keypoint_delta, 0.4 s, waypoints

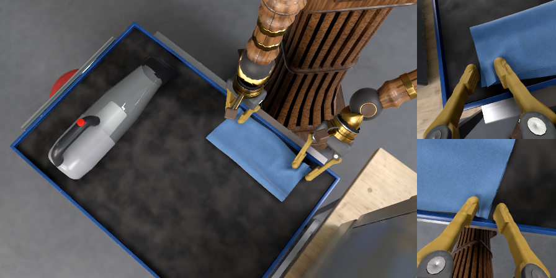R 67 997 372, -14 98 -15, -72 0 69, 26. L 227 995 226, -54 66 -53, -70 0 71, 27. Camera 1015, 0 96 29, 100 0 0

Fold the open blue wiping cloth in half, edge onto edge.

R483491513498501505505501499 L516490486504500496498500503
